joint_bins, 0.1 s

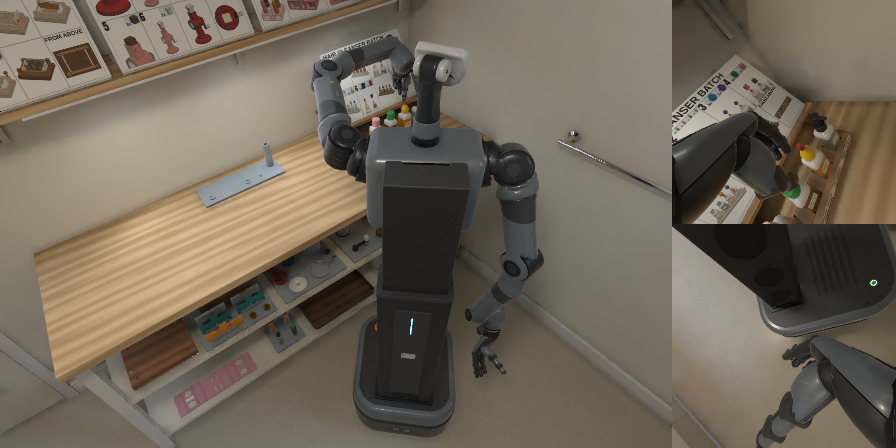R joints -22 20 -50 46 29 -41 -19, -119 -298 467, -80 -39 -46, 22 52 -82, 96, tips 17 -13 122, 29 106 123, 6 107 125, -18 107 121. L joints 99 44 -91 65 -101 60 -123, 720 68 1105, 4 -2 -100, -99 -15 -3, 28, tips 17 -24 124, 25 -68 124, 6 -69 125, -13 -40 66. Torso joints 705. Base. Camera -820 47 1896, 69 16 -70, 15 -99 -8

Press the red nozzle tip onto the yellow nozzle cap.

128 128 128 129 128 128 128 255 128 128 128 128 128 128 128 128 128 128 128 128 132 138 128 144 127 132 134 74 128 128 128 128 128 128 128 128 128 128 128 128 128 128 128 128
